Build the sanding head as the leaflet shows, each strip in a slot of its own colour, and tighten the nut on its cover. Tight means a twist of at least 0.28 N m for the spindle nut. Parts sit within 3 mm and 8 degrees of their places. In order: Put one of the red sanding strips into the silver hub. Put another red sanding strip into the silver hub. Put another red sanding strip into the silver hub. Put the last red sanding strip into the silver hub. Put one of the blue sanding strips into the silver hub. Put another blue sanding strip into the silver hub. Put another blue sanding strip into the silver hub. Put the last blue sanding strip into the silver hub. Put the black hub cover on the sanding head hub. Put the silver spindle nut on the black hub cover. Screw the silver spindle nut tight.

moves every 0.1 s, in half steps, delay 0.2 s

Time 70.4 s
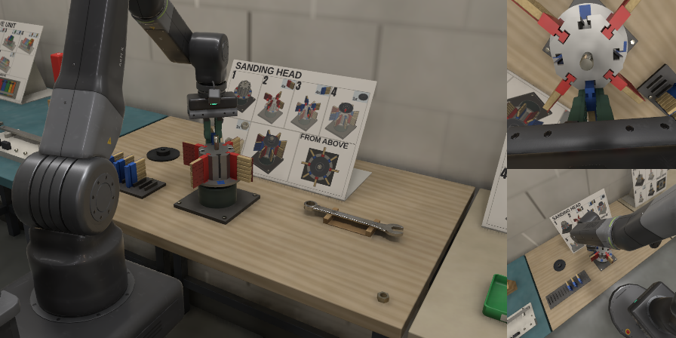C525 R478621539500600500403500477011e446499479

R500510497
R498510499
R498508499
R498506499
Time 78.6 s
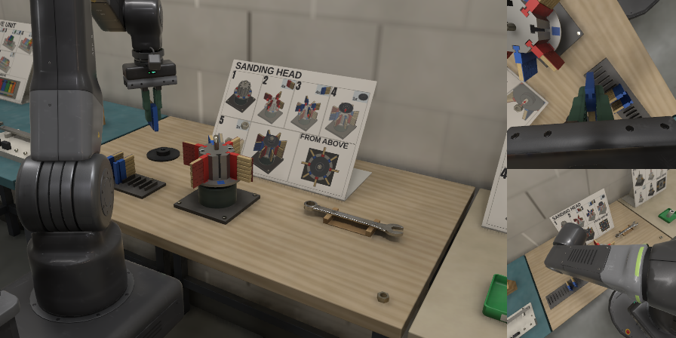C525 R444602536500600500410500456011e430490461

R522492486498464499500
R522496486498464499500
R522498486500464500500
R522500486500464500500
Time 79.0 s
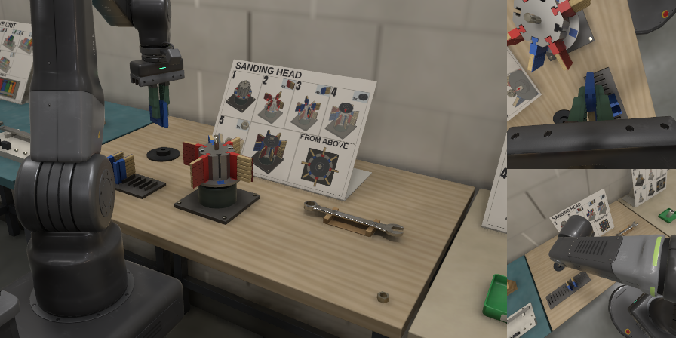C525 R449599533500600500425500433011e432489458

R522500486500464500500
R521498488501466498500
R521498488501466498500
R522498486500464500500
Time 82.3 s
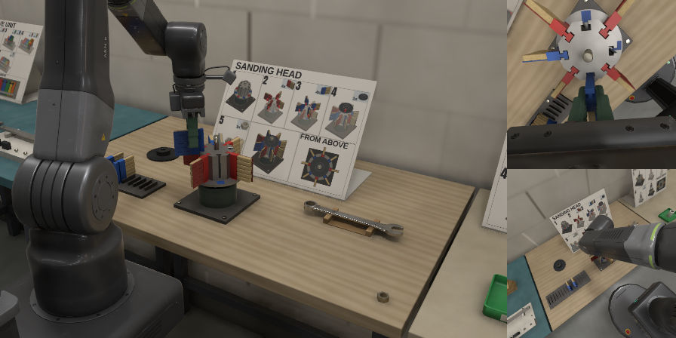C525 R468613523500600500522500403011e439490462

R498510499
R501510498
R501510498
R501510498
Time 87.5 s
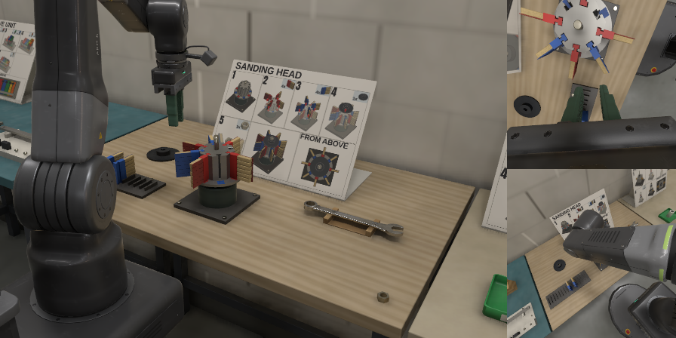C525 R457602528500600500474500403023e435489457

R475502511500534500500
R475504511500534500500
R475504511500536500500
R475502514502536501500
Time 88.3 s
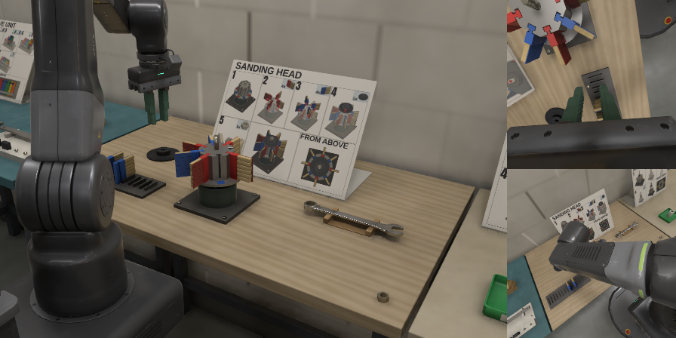C525 R446603535500600500427501432023e431490461

R475514511500536500500
R475518514502536501500
R475518514502536501500
R476518513500536500500
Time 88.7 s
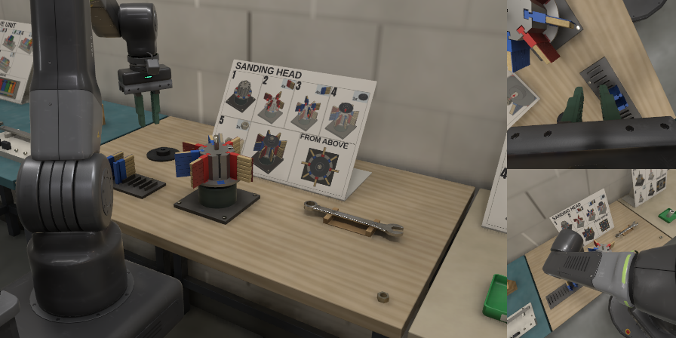C525 R440606538501600500411501454023e429491464

R475518511499534502500
R475518511502534501500
R475518511502536501500
R473518510500536500500
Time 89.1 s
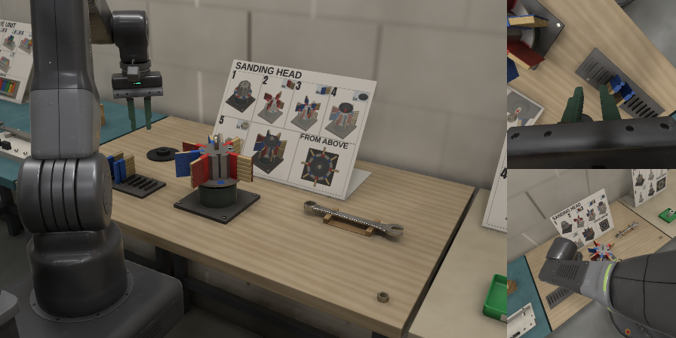C525 R434611542500600500401500483023e426494470

R475518511500536500500
R475520511502536501500
R475518511502534501500
R475518511500534500500
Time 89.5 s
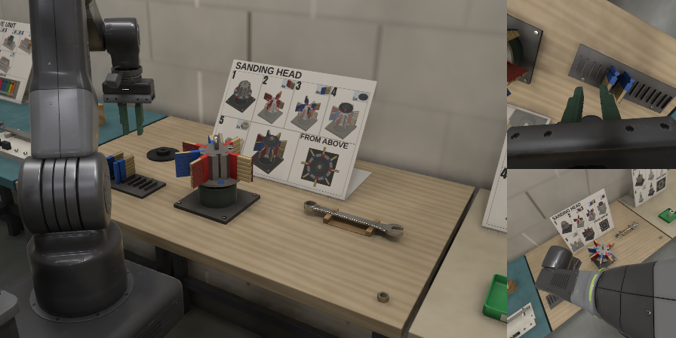C525 R429615545500600500400500508023e424496474

R475518511500536500500
R475518511502536501500
R476522513502534501500
R480546510500528500500
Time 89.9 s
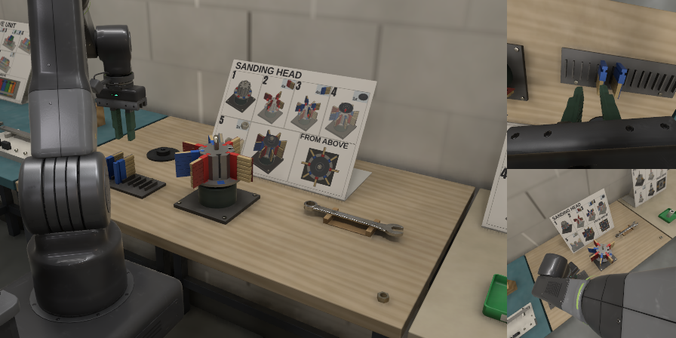C525 R423619548500600500406500535023e421499478

R488572506500520500500
R493580503500512500500
R498574499
R500558497502500501500
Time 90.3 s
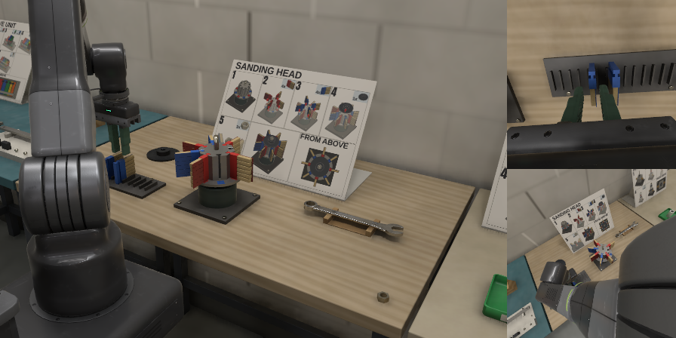C525 R419632550501600500415501552023e417504486

R501540498
R501518498
R502504497
hold
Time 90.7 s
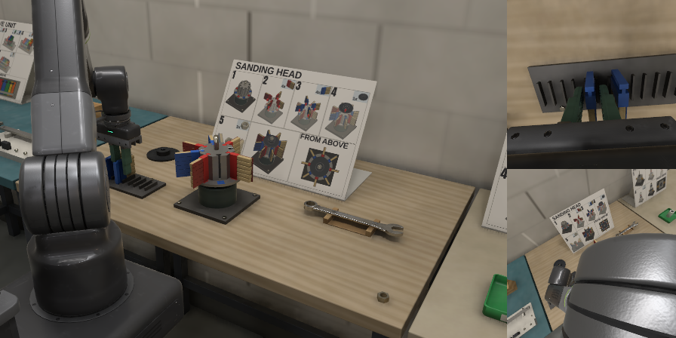C525 R419644550500600500415500553023e415511494

hold
R501498498500500500477
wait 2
R500498497
hold
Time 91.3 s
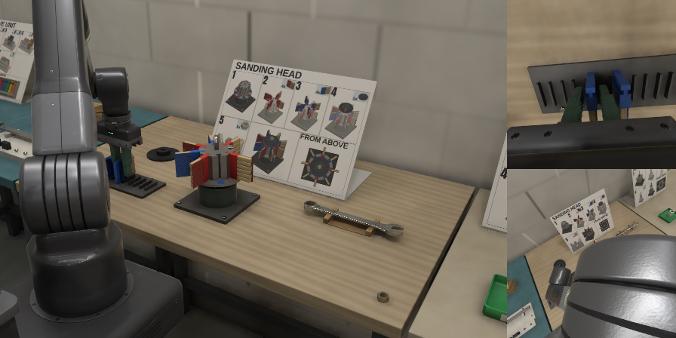C525 R419644550500600500415500553023e415511494

hold
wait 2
R501478498
R501452496
R501426496
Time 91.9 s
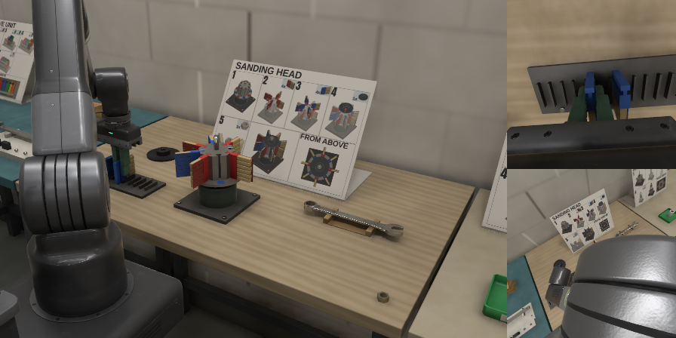C525 R419644550500600500415500553011e415511494

R501408496
R506402495500506500500
R513408492500514500500
R524434487500524500500
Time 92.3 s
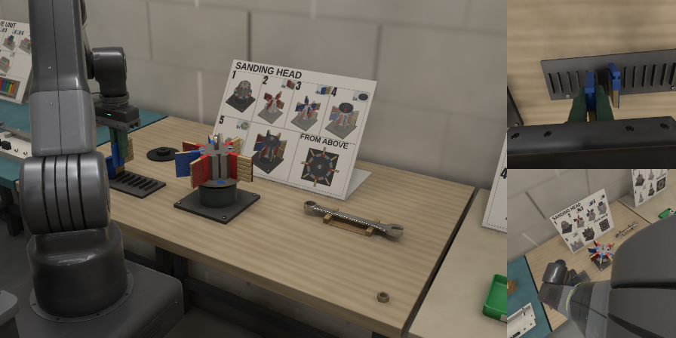C525 R419629550500600500415500553011e417503485

R533462482500532500500
R535474478500536500500
R536476477500536500500
R536476477500536500500
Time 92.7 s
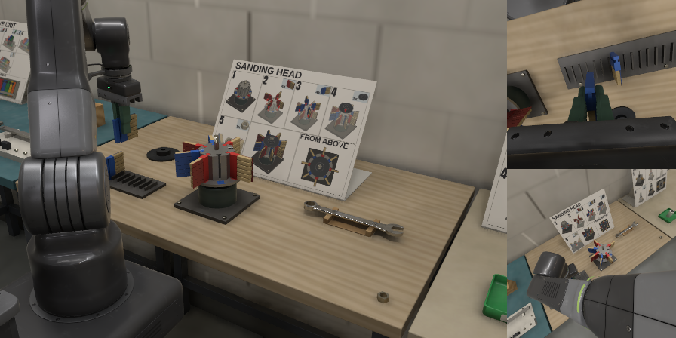C525 R423614547500600501425500567011e421497475

R537476479500536500500
R537474479500536500500
R536474477500536500500
R536476477500536500500
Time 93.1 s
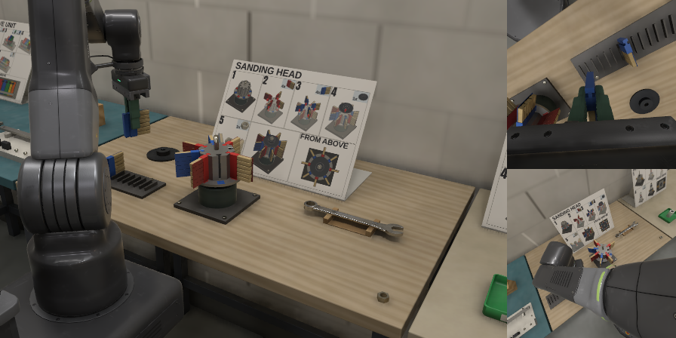C525 R432608542500600501450500586011e426493468

R535478478500536500500
R536476481500536500500
R537474479498536499500
R537474479498536499500
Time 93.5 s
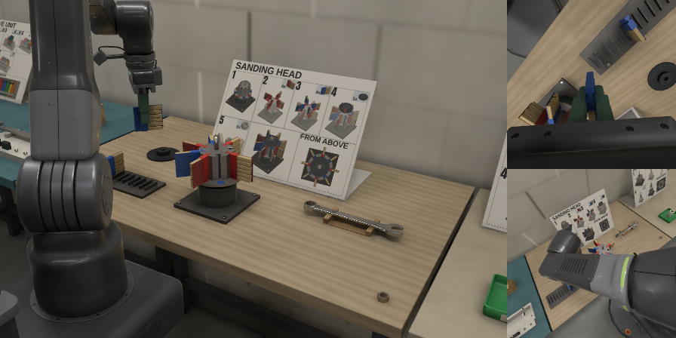C525 R439604538500600501472499596011e429491464

R535476478500536500500
R536478477500536500500
R536480477500538500500
R535486478500538500500
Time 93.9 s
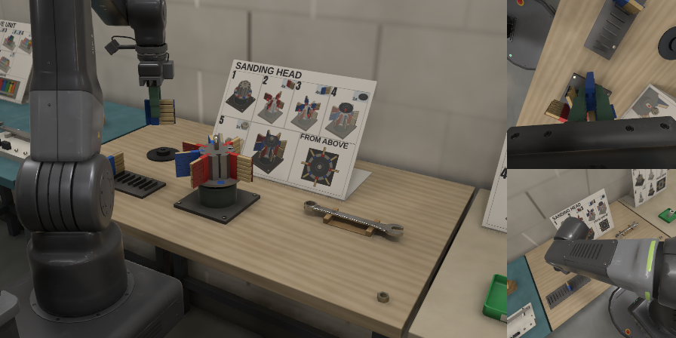C525 R448598533500600500504500600011e432489457

R534494480500536500500
R534498480500534500500
R537500479501536498500
R537500479501536498500
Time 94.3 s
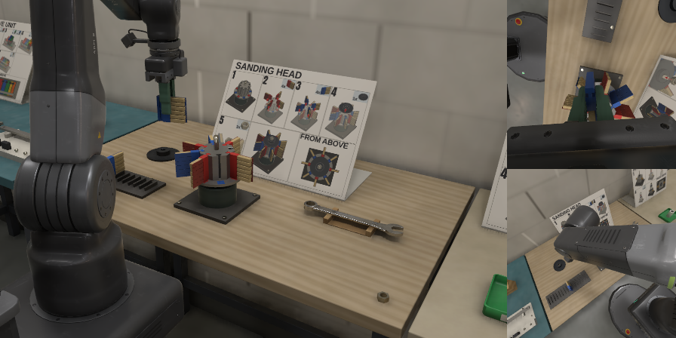C525 R455596529500600500529500596011e433488454

R535498478500536500500
R533498477500536500500
R533498477498536499500
R534498480498536499500
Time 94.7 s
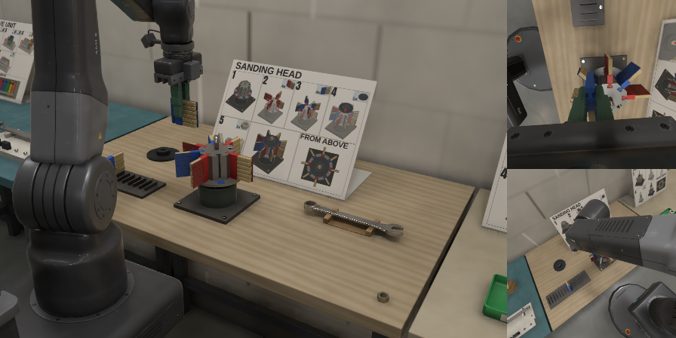C525 R463596525500600501554500584011e435487452

R536500481500536500500
R535500478500536500500
R535498478500536500500
R535498478500536500500
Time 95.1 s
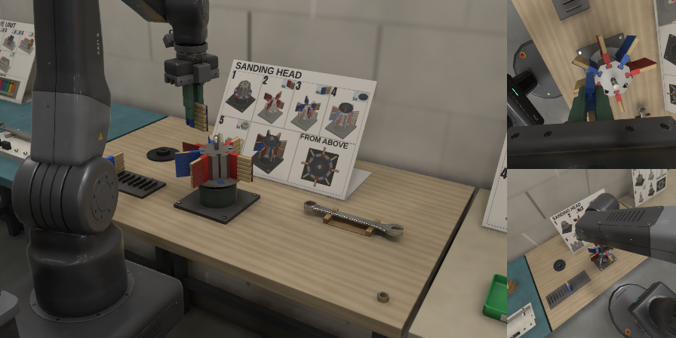C525 R470596520500600500575500566011e437487450

R535500478500536500500
R535502478501536498500
R534508480500534497500
R523532485498526499500
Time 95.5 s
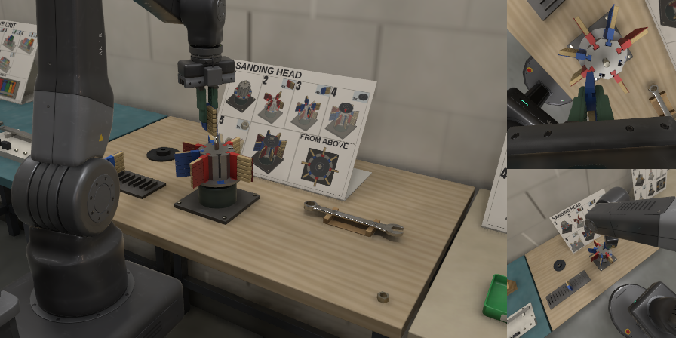C525 R478596516499600500591500543011e439487449

R514558490500516500500
R507558497
R501542498
R498520499
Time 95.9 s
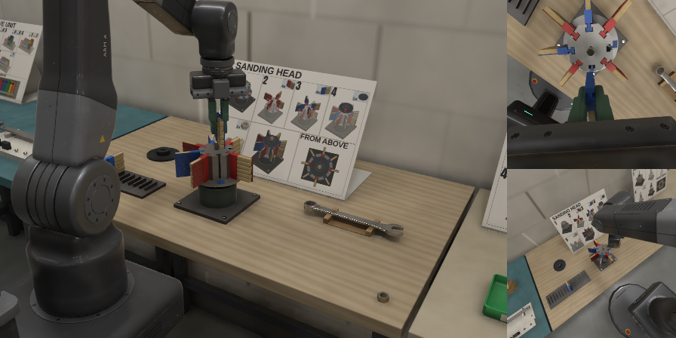C525 R483603513500600500597500524011e442488452

hold
hold
hold
R500502497
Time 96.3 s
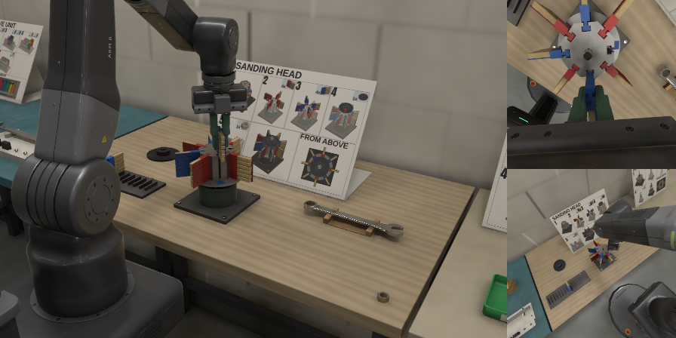C525 R484609513500600500597500523011e444489456

hold
R500504500
R500504500
R498504499
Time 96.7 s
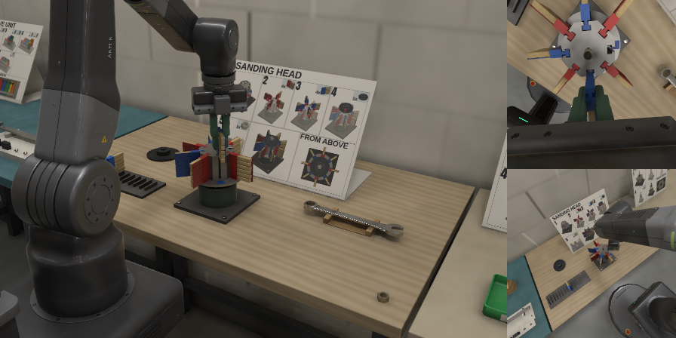C525 R484609512500600500597500523011e444489456

R498506499
R498506499
R498508499
R500510497
